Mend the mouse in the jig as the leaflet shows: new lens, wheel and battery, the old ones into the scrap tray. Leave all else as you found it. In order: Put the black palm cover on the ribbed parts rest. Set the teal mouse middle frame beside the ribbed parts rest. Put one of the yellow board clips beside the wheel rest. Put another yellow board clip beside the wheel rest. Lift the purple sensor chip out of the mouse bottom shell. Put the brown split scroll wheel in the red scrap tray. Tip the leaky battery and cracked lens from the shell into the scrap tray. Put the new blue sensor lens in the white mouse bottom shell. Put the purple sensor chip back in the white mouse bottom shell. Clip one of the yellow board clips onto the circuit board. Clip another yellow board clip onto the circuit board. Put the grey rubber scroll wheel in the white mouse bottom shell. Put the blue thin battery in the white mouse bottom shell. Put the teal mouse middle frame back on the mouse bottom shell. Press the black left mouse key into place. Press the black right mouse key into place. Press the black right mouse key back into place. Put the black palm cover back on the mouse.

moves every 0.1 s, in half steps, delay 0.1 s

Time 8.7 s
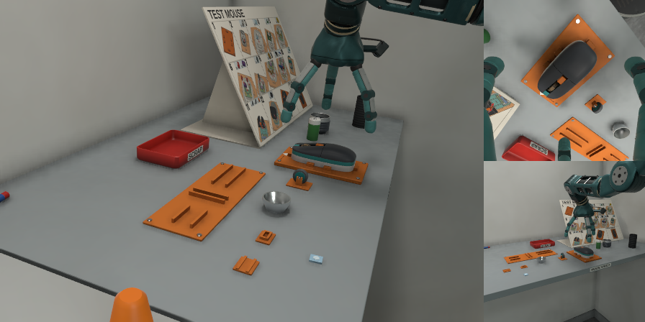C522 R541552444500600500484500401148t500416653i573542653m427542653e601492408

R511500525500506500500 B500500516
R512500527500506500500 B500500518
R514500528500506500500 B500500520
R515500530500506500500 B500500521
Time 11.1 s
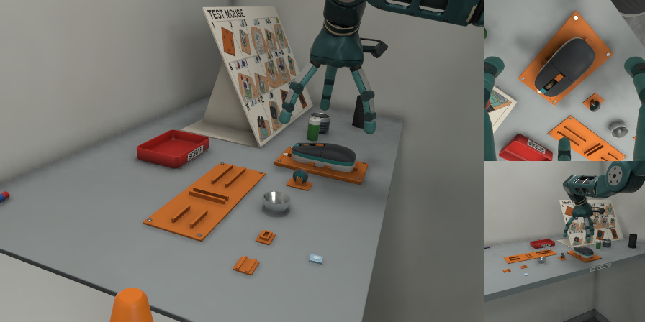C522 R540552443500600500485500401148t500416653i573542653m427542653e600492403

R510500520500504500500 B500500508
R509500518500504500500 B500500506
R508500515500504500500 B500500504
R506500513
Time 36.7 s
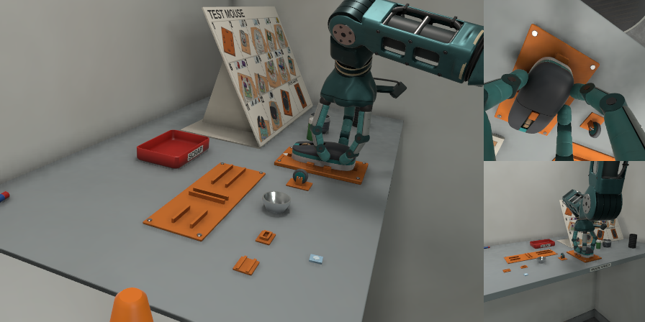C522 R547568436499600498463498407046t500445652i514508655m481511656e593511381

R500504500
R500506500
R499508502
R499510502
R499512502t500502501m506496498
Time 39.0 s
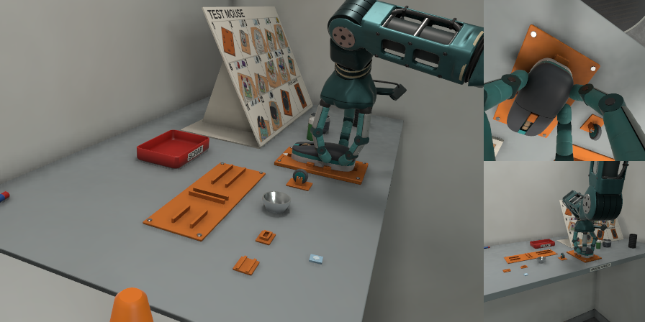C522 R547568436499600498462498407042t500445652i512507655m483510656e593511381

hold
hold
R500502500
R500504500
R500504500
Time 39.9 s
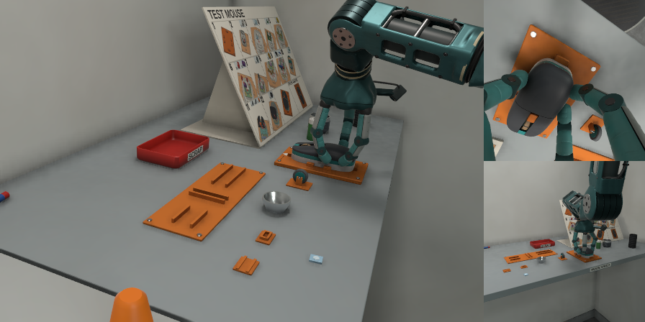C522 R547569436499600498462498407042t500445652i512507655m483510655e593511381

Rt500485499m495503500
Rt500482497m495503499
Rt500488499i505503500m494504500
Rt500498501i506503500
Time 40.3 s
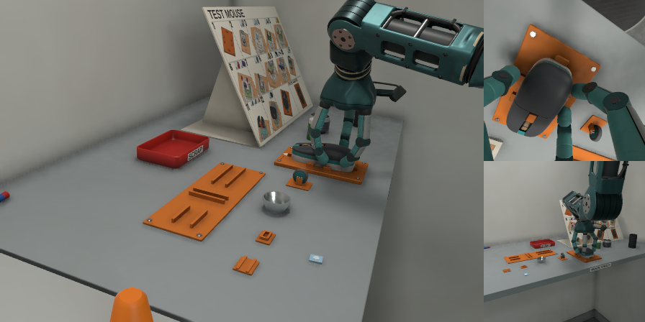C522 R547569436499600498462498407058t500432651i516509655m479512655e593511381

Rt500504502i507504500m497502501
Rt500505502i505503499m498501499
Ri505503499m498501498
Ri505503499m497502499
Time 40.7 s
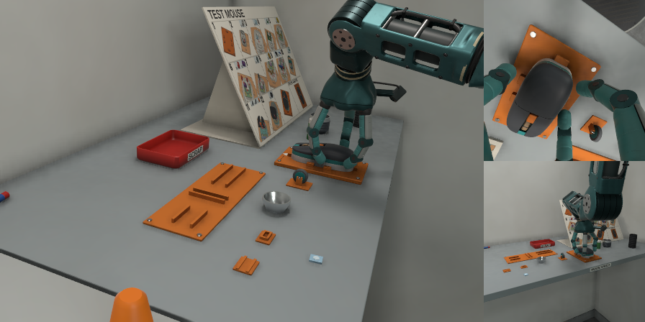C522 R547569436499600498462498407067t500431652i523513654m474515655e593511381

Ri505503499m498501498
hold
hold
R500480500
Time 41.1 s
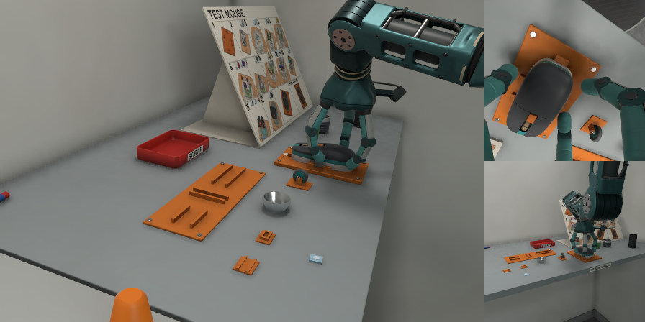C522 R547569436499600498462498407072t500432652i528516653m472516653e593511381

R499464502500502500500
R500472506502512507500
R499486510502522513500
R498494512501528515500
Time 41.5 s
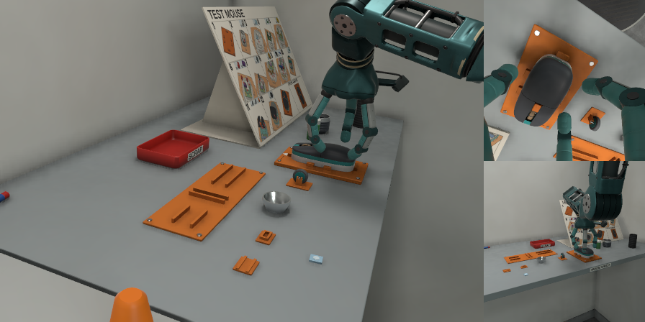C522 R547564437497600499459498409072t500432652i528516653m472516652e593511381

R496494513503528516500
R496496513503528516500
R498496512503528516500
R498494512503526516500
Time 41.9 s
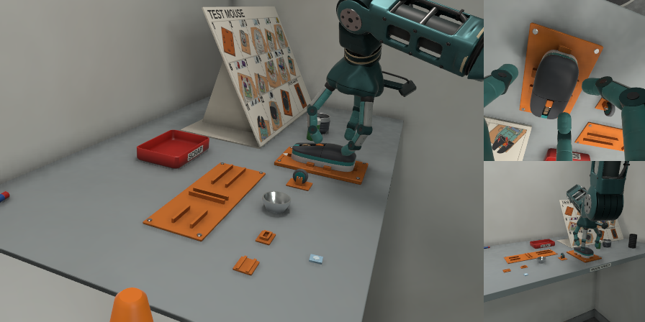C522 R546563440485599503441493419072t500432652i528516653m472516652e594511381

R496494511503526516500
R496496511503528516500
R496498511504526514500
R497498508501516509500
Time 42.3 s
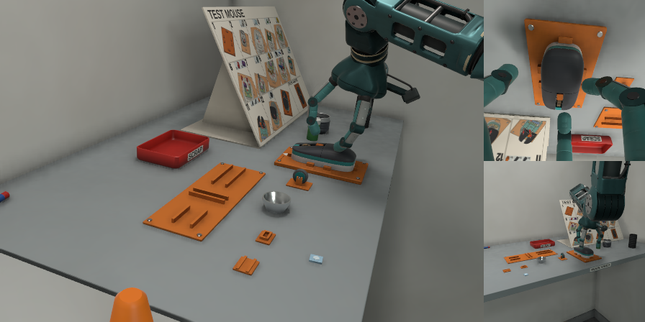C522 R545562442474596509427487433072t500432652i528516653m472516652e595511381

hold
hold
hold
Rt500517500i509505500m506497500
hold
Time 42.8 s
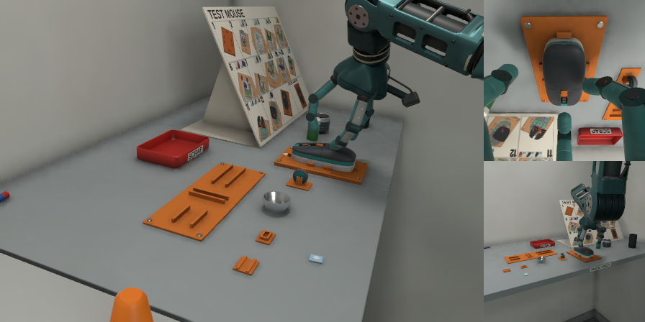C522 R544561443471595512423484438072t500432652i528516653m472516652e595511381

Rt500514500i509505500
Ri509505500
Rt500502500
hold
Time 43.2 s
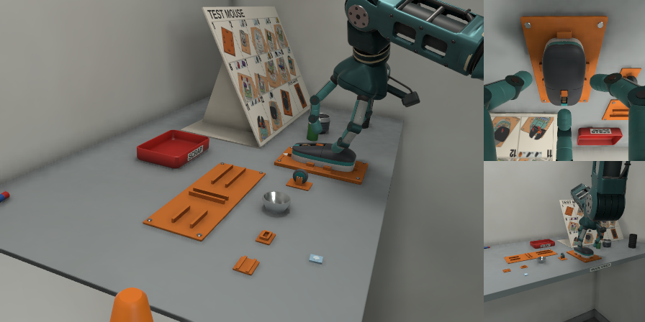C522 R544561443471595512423485438064t500449653i539522653m477513652e595511381

hold
hold
hold
R502508501
R502518501
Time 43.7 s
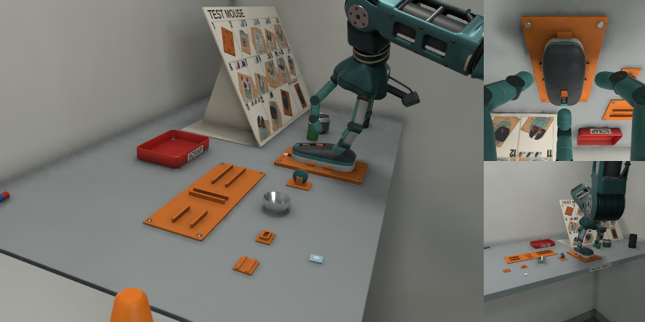C522 R544561443471595512423485438067t500450653i543525653m478513652e595511381

R502522501
R502520501
R501514498
R500508500
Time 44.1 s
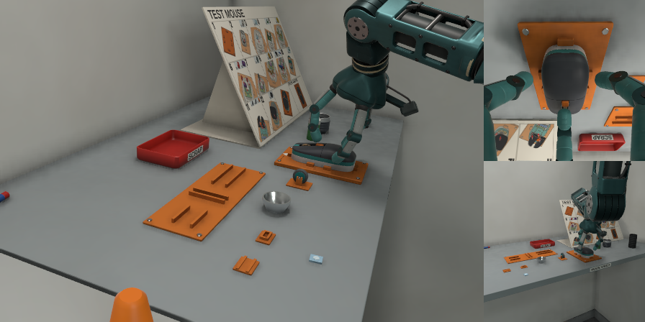C522 R545566444472595512423485438067t500450653i543525653m478513652e596511381

R500506500
R500504500
hold
Rm501500501
hold
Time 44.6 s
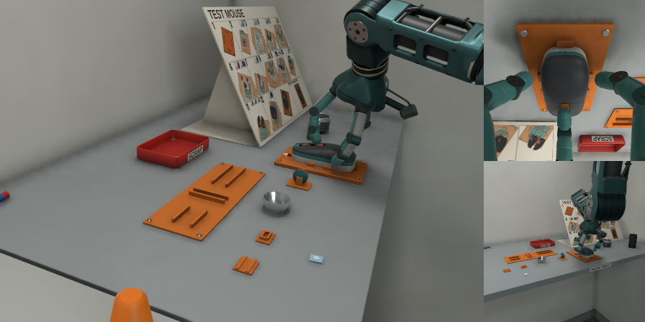C522 R545567444471595512423484438067t500450653i543525653m478513652e596511381

hold
Rt500514500i490494500
hold
Rt500512500i490494500
Rt500505500i494496500
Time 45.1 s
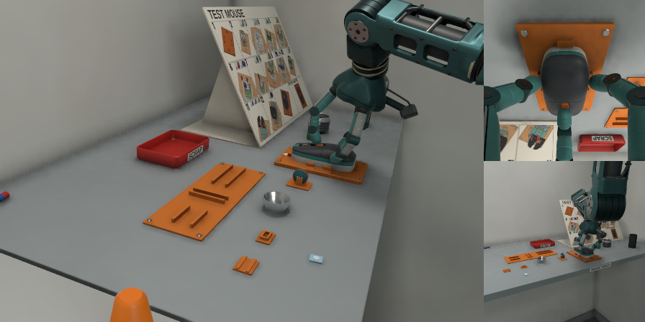C522 R545566444471595512423484438053t500461653i535520653m478513653e596511381

Rt500506500i493496499
Rt500508499i490494498m500500499
Rt500510498i488493497
Rt500511497m501499499
Rt500512496
Rt500513495m502499500
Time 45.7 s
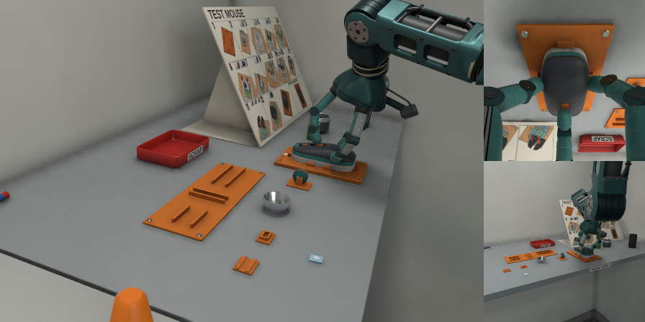C522 R545567444471595512423485438050t500464653i533519653m478513652e596511381

hold
hold
R498504499499500496500t500501500m500500501
R498504499498500493500t500501501
R498504499496500492500m501500501
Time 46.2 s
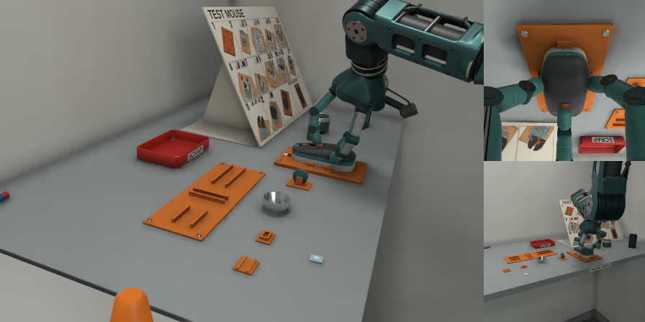C522 R545566444473596512423486438050t500464653i533519653m478513652e595511381

R497504501496500492500t500504500i491495498
R497506501497498491500t500506499i493496498
R498506499495498490500t500508498i494496498
R498506499495500490500
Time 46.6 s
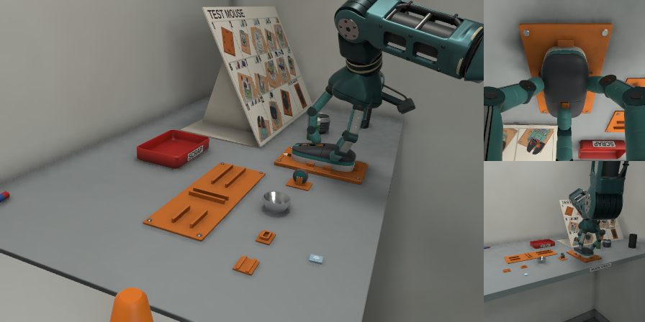C522 R545566444478597510422488438049t500464653i533519653m478513652e593511383

R498508499495500490500
hold
hold
Rt500489500i509505500m501500500
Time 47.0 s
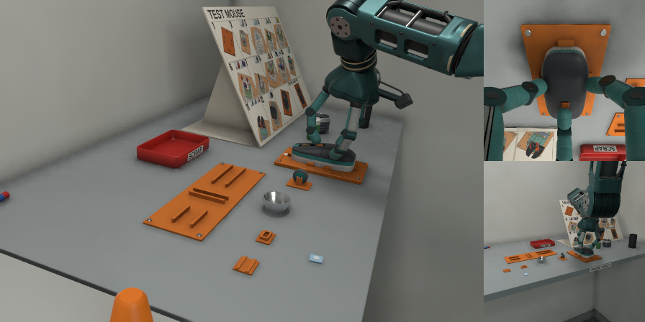C522 R544566444482598508422490439046t500468652i532518653m479512652e591510385

Rt500485501i510506501
Rt500484501i512507501
Rt500488500i510506500m500500501
Rt500497500i504502500
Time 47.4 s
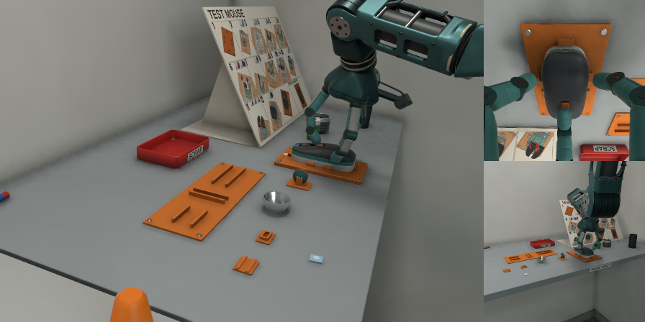C522 R544566444482598508422490438063t500452653i542524654m479512651e591510385

Rt500501500i500500499
Rt500503500
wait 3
R503508497499500502500
R504506495502500507500
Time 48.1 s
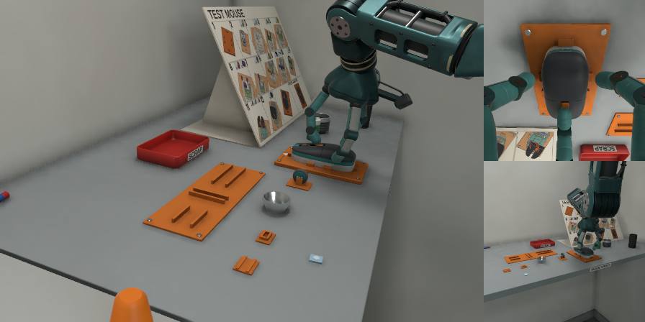C522 R544566444482598508422490438065t500452653i543525653m479512652e591510385

R504506495504500508500
R503506497503500509500
R503506497504500514500
R501508496507500517500
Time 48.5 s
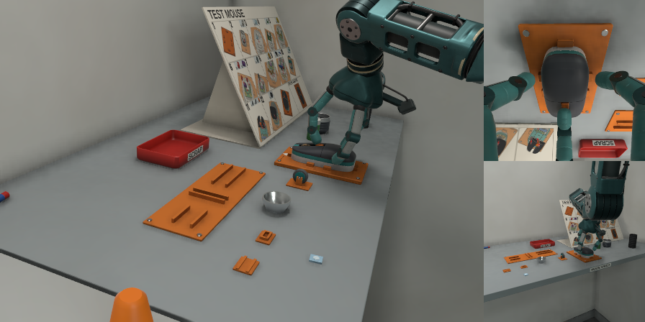C522 R545566444475596511422487438065t500452653i543525653m478513652e594511382

R501510498507500517500
R501508498507498517500
R501510498
R500510500501500503500
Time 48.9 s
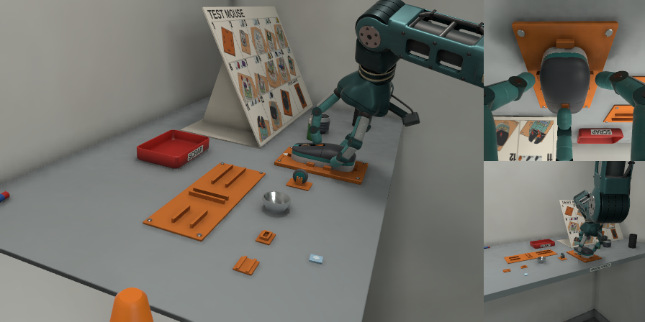C522 R545567444462591516425480437065t500452653i543525653m479512652e600512377

R498510499
R499512497
hold
hold
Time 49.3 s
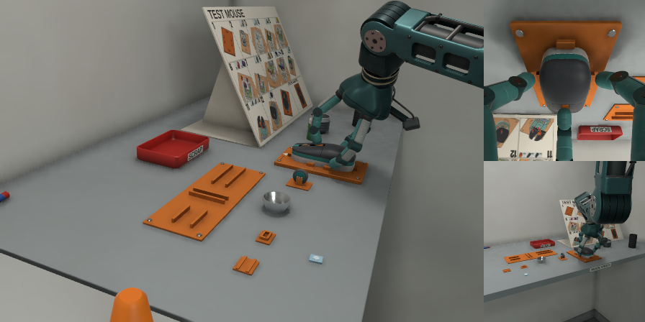C522 R544568444461590517425479437065t500452653i543525653m479512652e601512376

hold
R498510499496500494500
R498508499495500490500
hold
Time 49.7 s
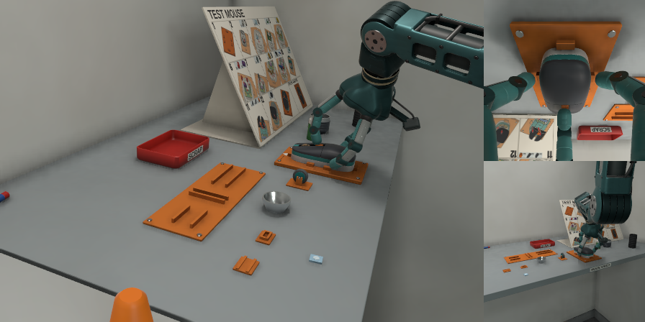C522 R545568444461591516425479437065t500452653i543525653m478513652e600512377

hold
Rm500500501
R501510498497500497500
Rt500512500i490494500
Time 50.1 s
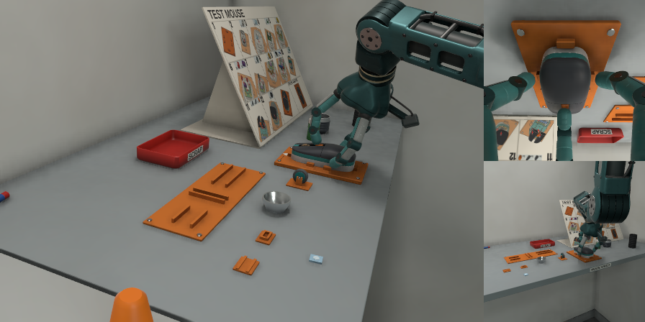C522 R544567444463592516425481437065t500452653i543525653m479512651e599512377

Rt500513500i487492500
Ri487492500
Rt500506499i489494500
Rt500509498i486492498
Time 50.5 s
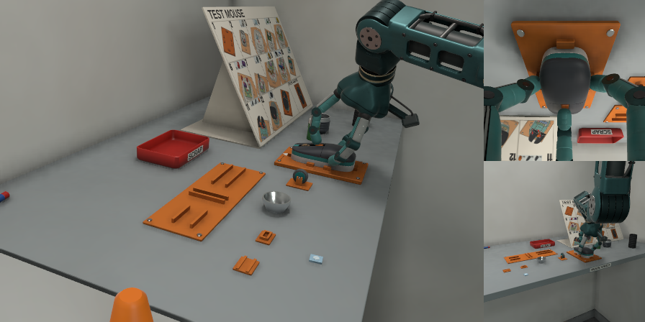C522 R545567444463592515425480437053t500461654i535520654m478512652e599512378

Rt500513497
Rt500516495
Rt500518494
Rt500520493
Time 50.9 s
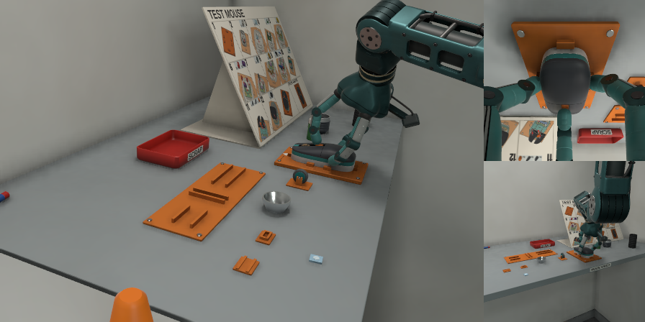C522 R545567444463592515425480437052t500463653i535520654m478513652e599512378

Rt500521492
hold
hold
R499510497497500495500
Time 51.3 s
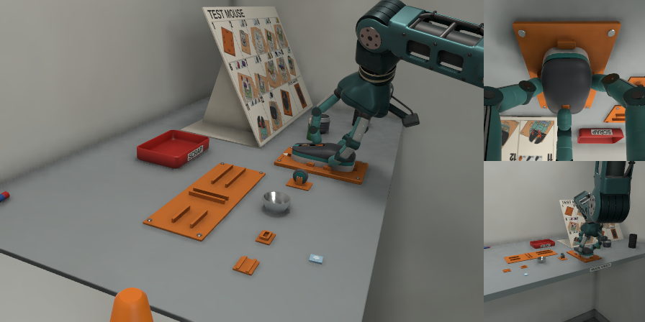C522 R545567444464592515425481437051t500465652i536521655m478513652e599512378

R497510497497500491500
R497508497495500490500
R497508497495500490500
R497508497495500490500
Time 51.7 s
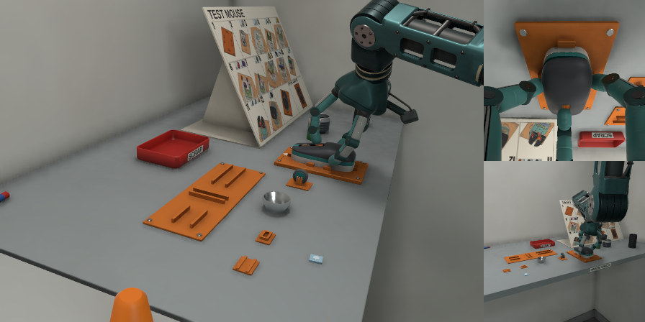C522 R545567444468594514424483438051t500465652i537521655m478512652e598512379

R497508495495500490500
R499508497494500492500
R499508497494500492500
hold
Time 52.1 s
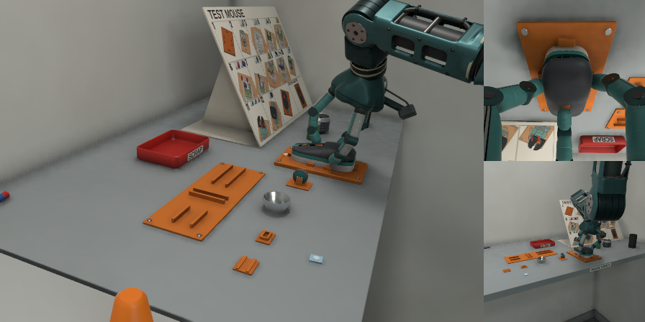C522 R544567444472595512423485438051t500466651i537521655m479512651e595511381

hold
R499508496
hold
R499506496
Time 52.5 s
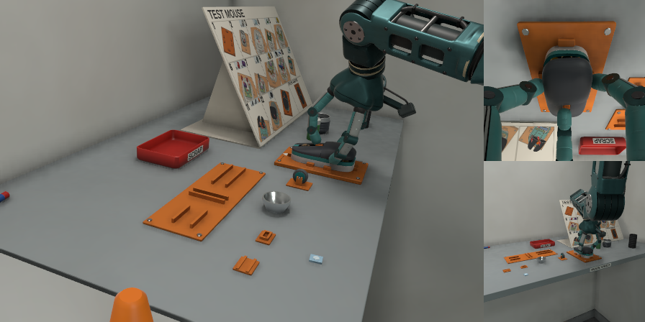C522 R544567444473596512423486438051t500466651i537521655m479512651e595511382

hold
R499504497
R499502497
R499502497
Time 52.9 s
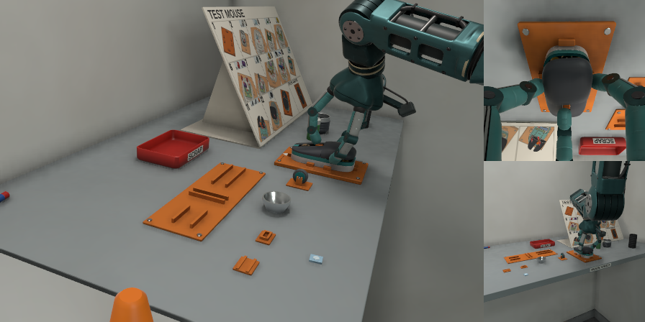C522 R544567444474596512423486438051t500466651i537521655m479512652e595511382

R499500497t500498502
R499496497t500494504i482490496
R498494499t500491505m501500500
R497492501t500499502
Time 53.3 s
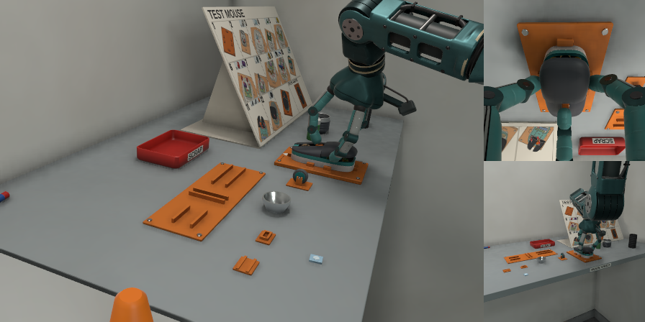C522 R544566444474596511422486438052t500459655i532519654m479512652e594511382

R499490502t500509498
R500490500t500519494
R500492500
R500494500t500514495
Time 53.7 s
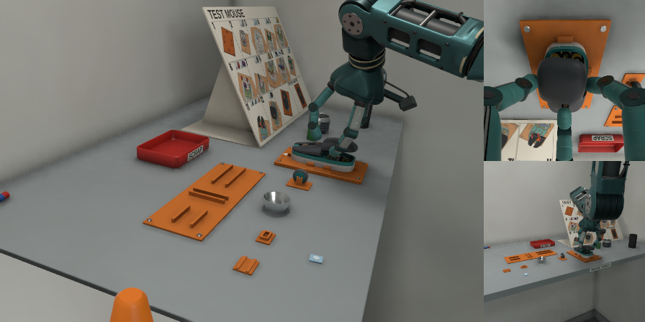C522 R544564444474596511423486438051t500459654i532518654m479512652e594511382

Rt500516493
Rt500518492
Rt500520492
R501500498500498500500t500519494
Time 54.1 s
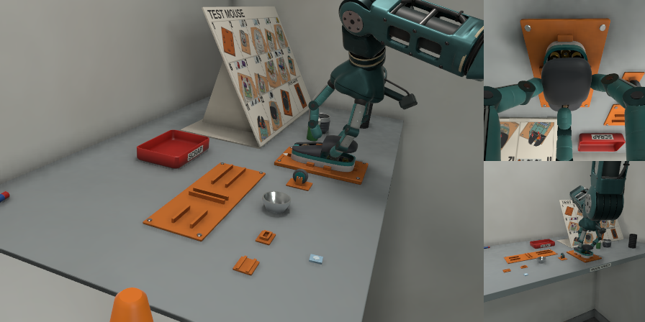C522 R544563444474596511423486438051t500466650i537521655m479512652e594511382

R497494497500496500500t500517497
R494488494500492500500
R491486491500482500500
R485488487499474502500
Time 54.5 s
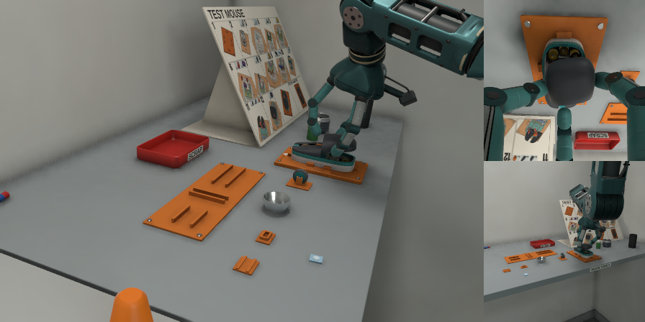C522 R543562443474596510426486435050t500470651i540523655m479512652e594511382

R478488482499470504500
R473488479497470503500
R470488475499470502500
R467490472499470502500
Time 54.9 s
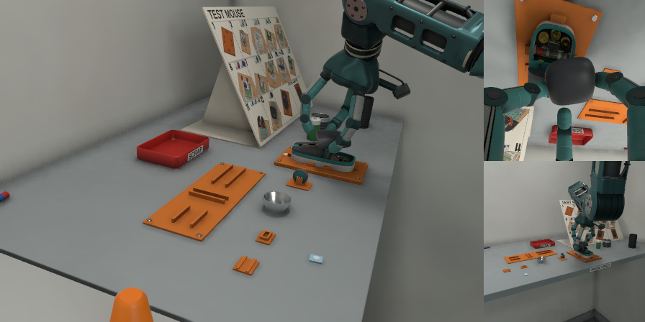C522 R538559439471596502442484420050t500471651i541523655m479512652e595511381

R462494468499470504500
R458496467499470504500
R455496464499470504500
R454496461497468503500
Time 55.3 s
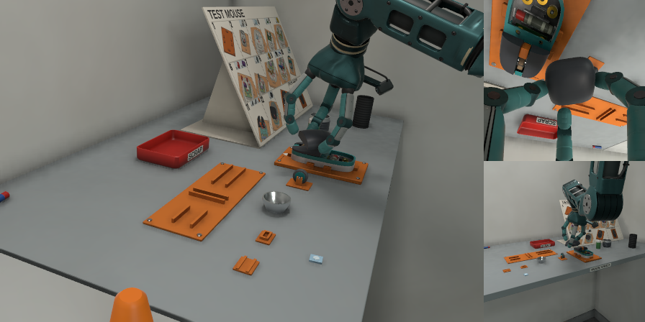C522 R530558431469595495462483409050t500471651i541523655m479512652e594511380

R453498459497468503500
R451500458499470504500
R451500456499470504500
R449502456499470504500
